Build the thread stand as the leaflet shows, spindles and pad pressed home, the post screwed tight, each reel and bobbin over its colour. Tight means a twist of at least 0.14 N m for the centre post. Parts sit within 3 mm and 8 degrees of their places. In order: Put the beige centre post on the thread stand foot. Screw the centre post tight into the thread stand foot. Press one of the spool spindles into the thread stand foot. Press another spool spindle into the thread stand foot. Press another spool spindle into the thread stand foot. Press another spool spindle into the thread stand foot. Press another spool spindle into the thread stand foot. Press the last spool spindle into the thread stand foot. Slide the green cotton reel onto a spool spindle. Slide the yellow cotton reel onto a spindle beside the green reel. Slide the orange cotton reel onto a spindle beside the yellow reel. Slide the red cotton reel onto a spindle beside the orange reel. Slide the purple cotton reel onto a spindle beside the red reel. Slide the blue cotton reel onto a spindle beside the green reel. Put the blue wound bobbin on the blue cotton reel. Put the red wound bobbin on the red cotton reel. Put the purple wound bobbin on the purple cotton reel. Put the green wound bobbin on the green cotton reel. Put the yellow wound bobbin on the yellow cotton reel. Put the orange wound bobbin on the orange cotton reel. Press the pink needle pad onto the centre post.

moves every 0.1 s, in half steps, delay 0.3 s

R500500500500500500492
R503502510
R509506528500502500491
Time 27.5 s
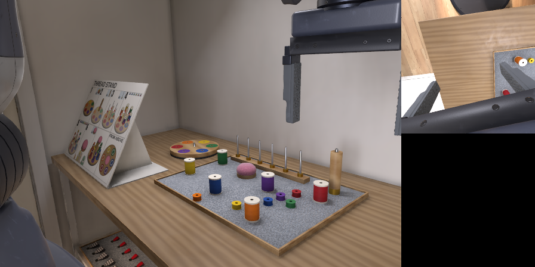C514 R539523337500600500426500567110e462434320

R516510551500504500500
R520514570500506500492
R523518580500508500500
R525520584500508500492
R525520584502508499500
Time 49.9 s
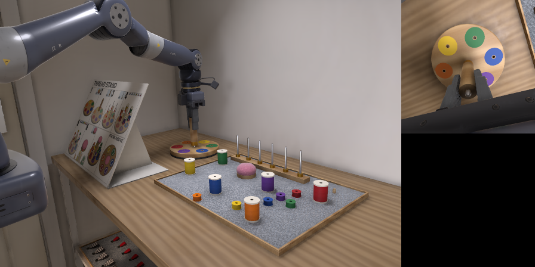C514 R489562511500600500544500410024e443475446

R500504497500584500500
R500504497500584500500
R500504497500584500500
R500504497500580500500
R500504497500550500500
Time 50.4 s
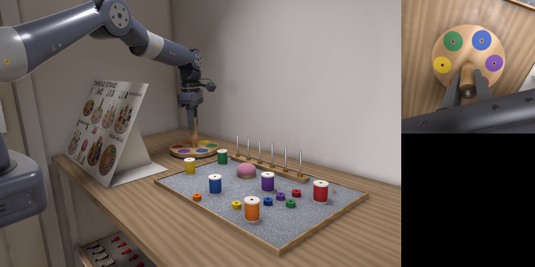C514 R489562511500600500460500408024e443475446

R500504497500520500500
hold
hold
R500504497500542500500
R500504497500582500500
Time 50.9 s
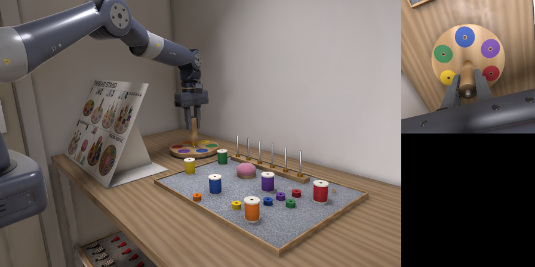C514 R489562511500600500419500441024e443475446

R500504497501600498500
R500504497501602498500
R501504498500600500500
R501504498502600501500
R500504497501602498500
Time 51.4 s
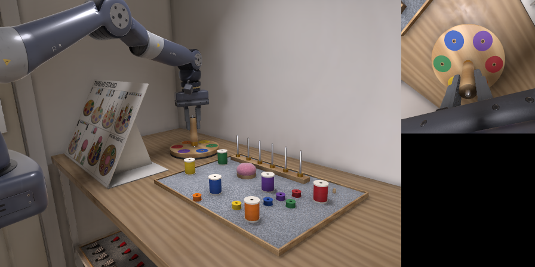C514 R489562511500600500401500486024e443475446

R500504497501602498500
R500504497500602500500
R500504497500602500500
R500504497501602498500
R500504497500602500500
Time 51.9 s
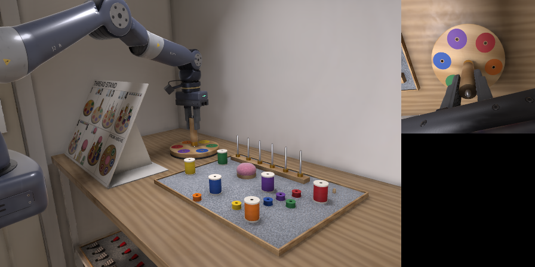C514 R489562511500600500430500571024e443475446

R501504498500600500500
R500504497500602500500
R500504497501602498500
R500504497501602498500
R501504498500602500500
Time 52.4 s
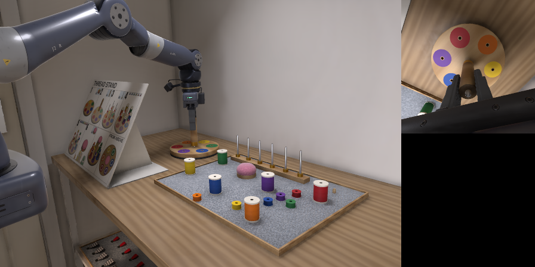C514 R489562511500600500516500599024e443475446

R501504498500602500500
R500504497501602498500
R500504497501602498500
R501504498500600500500
R500502497500594500500
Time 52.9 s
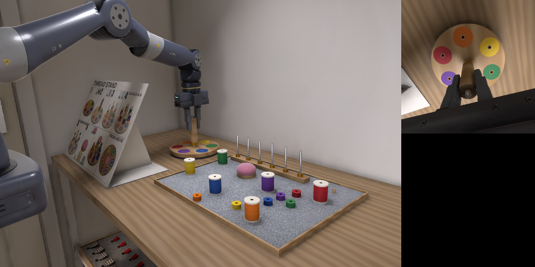C514 R489562511500600500589500546024e443476446

R500502497501562498500
hold
hold
hold
R501500498
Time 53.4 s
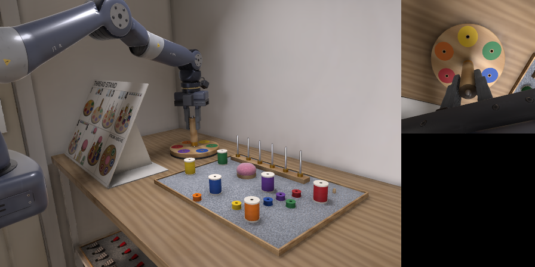C514 R489562511500600500595500467024e443475446

R500498497500500500515
R500498497500500500512
hold
hold
R501498498501494498500
R501498498501456498500
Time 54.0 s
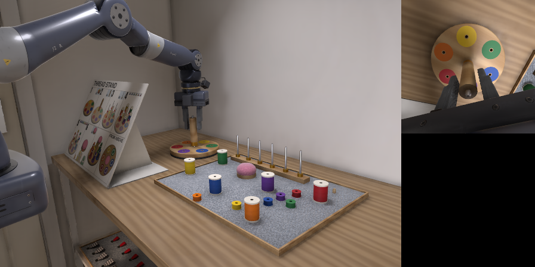C514 R489562511500600500594500466036e443475446

R500498497500414500500
R500498497500396500500
R500498497500392500500
R500498497500392500500
R500498497500392500500
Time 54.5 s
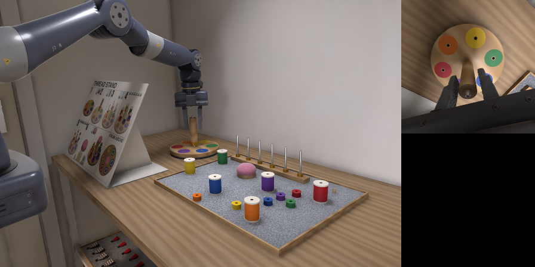C514 R489562511501600500600499508036e443475446

R500498497500390500500
R498498499500392500500
R498498499500392500500
R500498497500392500500
R500498497500392500500
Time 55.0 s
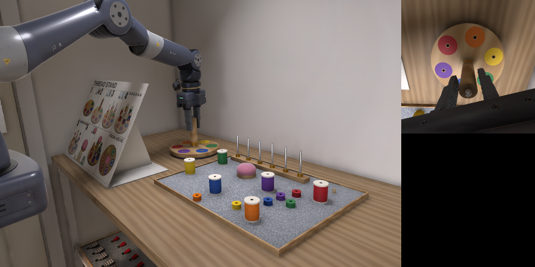C514 R489562511501600500546500589036e443474445

R501498498500392500500
R501498498498392499500
R500498497498390499500
R497498498500390500500
R500498497500392500500
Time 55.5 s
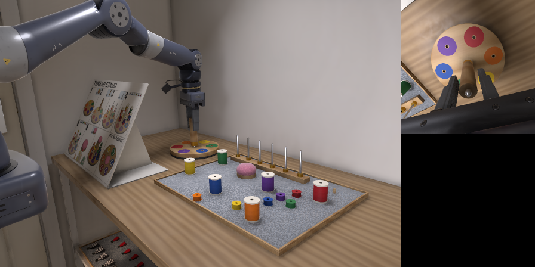C514 R489562511500600501458500591036e443474445

R501498498500392500500
R500498497500390500500
R500500497500390500500
R500498497498392499500
R500498497498392499500
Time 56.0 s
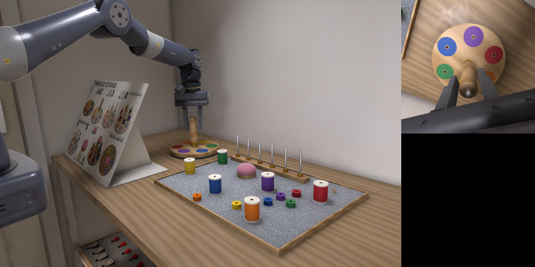C514 R489562511500600500400500501036e443475445

R498498499500392500500
R500498497500392500500
R500498497500392500500
R500498497500392500500
R500498497500390500500
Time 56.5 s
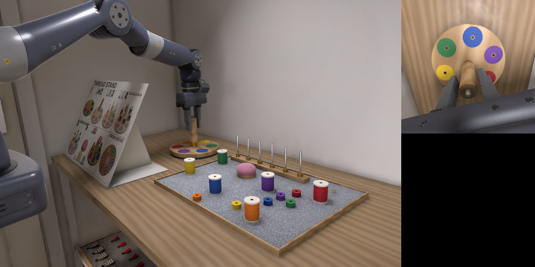C514 R489562511500600500446500416036e443475445

R500498497500390500500
R500498497500398500500
R498498499500436500500
R498498499500478500500
hold
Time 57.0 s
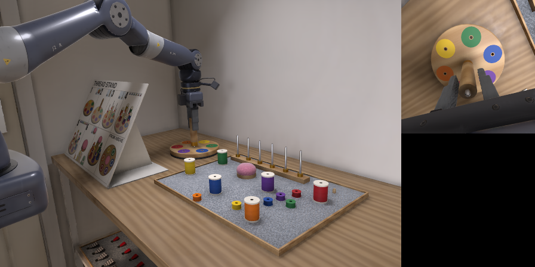C514 R489562511500600500543500410036e443475445

hold
R501498498500500500495
hold
hold
R500498497500500500495
hold
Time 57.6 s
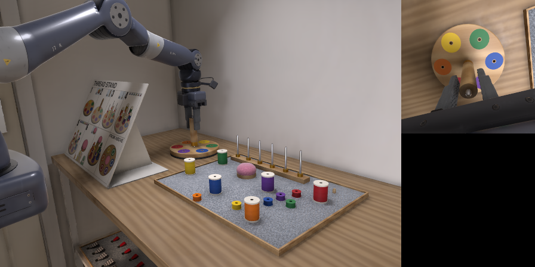C514 R489562511500600500559500419031e443475446

R500498497500500500495
hold
hold
R500500497
R500504497501500498495
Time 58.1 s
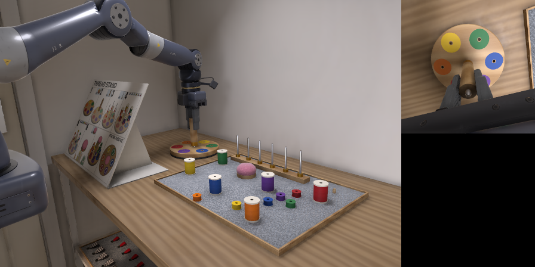C514 R489562511500600500559500419025e443475446

R500506497501524498500
R500506497500568500500
R500506497500600500500
R500506497500608500504
R500506497500608500500
R500506497500610500500
R500506497500610500500
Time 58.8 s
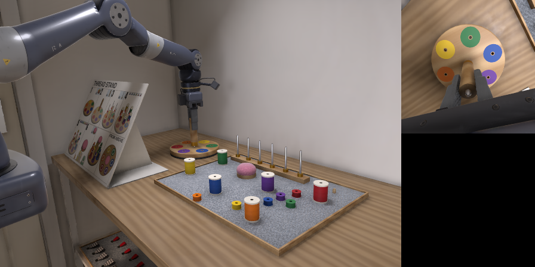C514 R489562511501600500520500402024e443475446

R500506497502610501500
R500506497502610501500
R500506497500610500500
R500506497500612500500
R500504497500612500500
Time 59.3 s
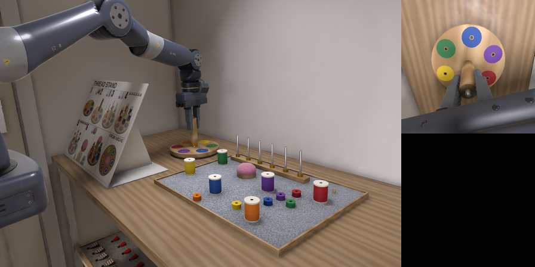C514 R489562511500600500428500431024e443475446

R500504497500610500500
R500504497500610500500
R501504498500612500500
R501506498501610498500
R501506498501610498500
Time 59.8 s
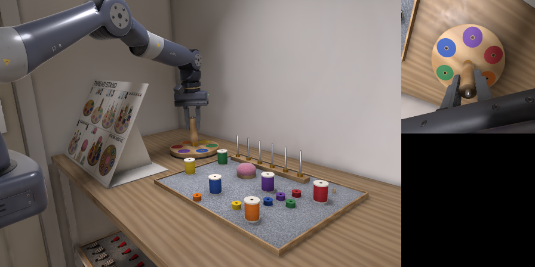C514 R489562511500600500403500524024e443475446

R501506498500610500500
R501506498500610500500
R501506498500610500500
R501506498500610500500
R501504498500610500500
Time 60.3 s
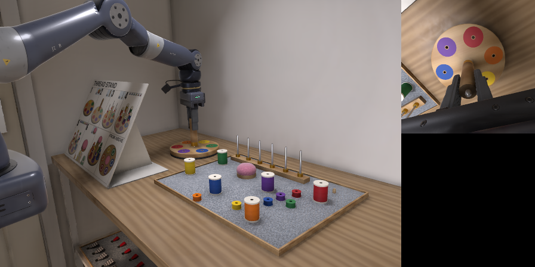C514 R489562511500600500471500596024e443475446

R501504498501612498500
R501504498501610498500
R501504498500610500500
R500504497500608500500
R500504497501610498500
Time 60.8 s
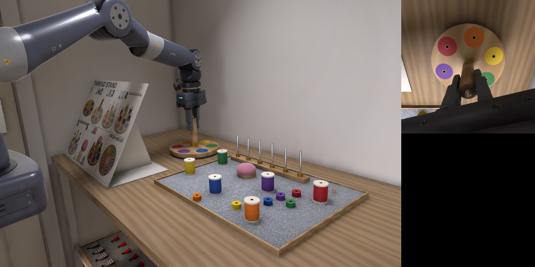C514 R489562511500600500558500582024e443475446

R500504497501610498500
R500504497500588500500
R500504497500542500500
hold
hold
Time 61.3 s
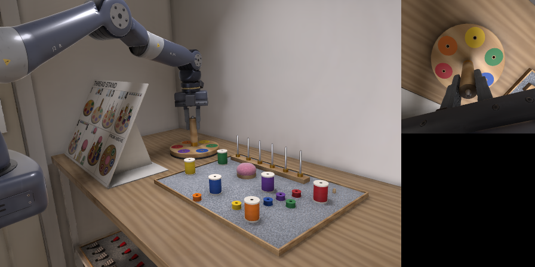C514 R489563511500600500600500494024e443475446

R500502497
R500500497500502500514
R500498497500502500512
hold
hold
R500498497501492498500
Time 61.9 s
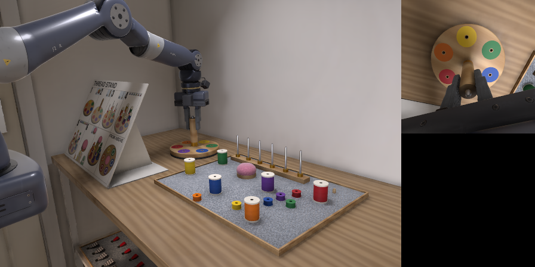C514 R489563511500600500594500466024e443475446

R500498497501454498500
R500498497500414500500
R501498498500396500500
R501498498500390500500
R500498497500390500500
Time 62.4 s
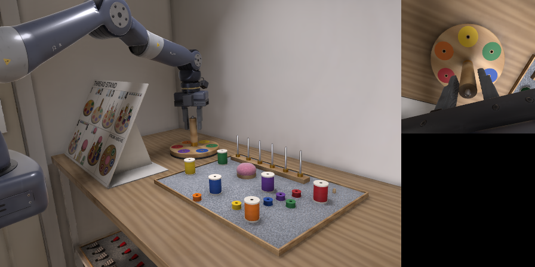C514 R489563511501600500598499479036e443475445

R500498497499392502500
R498498499500390500500
R498500499500390500500
R500498497500392500500
R500498497500392500500
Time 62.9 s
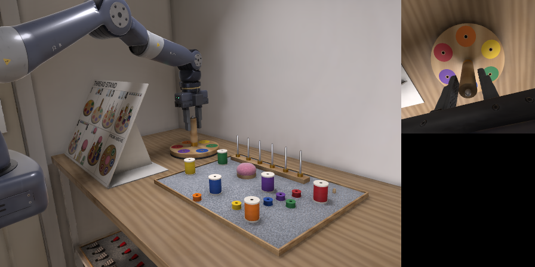C514 R489562511500600500571500571036e443475445

R500498497500390500500
R500498497500390500500
R500500497500392500500
R500498497500392500500
R498498499500392500500
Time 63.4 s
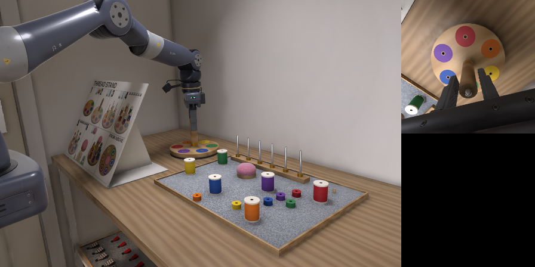C514 R489562511500600500487500599036e443475445

R498498499500392500500
R500498497498390499500
R500498497498390499500
R500498497500392500500
R500498497500392500500
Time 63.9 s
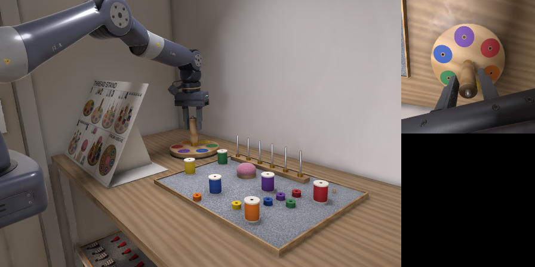C514 R489563511500600500405500532036e443475445

R500498497500392500500
R500500497500390500500
R500500497500390500500
R500498497500390500500
R501498498500392500500
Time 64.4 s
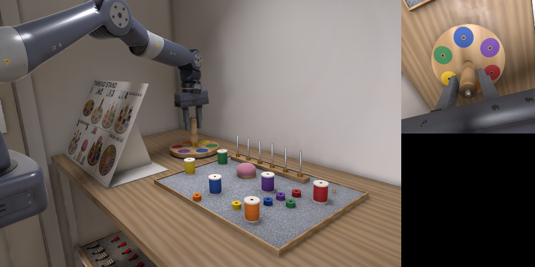C514 R489562511500600500417500445036e443475445

R501498498500394500500
R500498497500392500500
R498498499500400500500
R498498499500434500500
hold
